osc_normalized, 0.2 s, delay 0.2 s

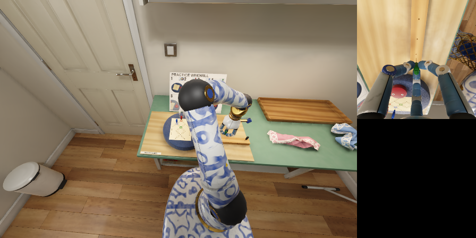R 426 -138 917, 0 0 -100, -87 50 0, 8, tips 0 -12 147, 11 6 147, -10 6 147. Base. Head 0 50. Camera 17 151 1540, 64 0 -77, 0 -100 0

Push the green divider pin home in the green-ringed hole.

[0.001, 0.000, 0.103, 0.000, 0.000, 0.000, 1.00, 0.000, 0.000, 0.000, 0.000, 0.000, 0.000, 0.000, 0.000, 0.000, 0.000, 0.000, 0.000, 0.000, 0.000]
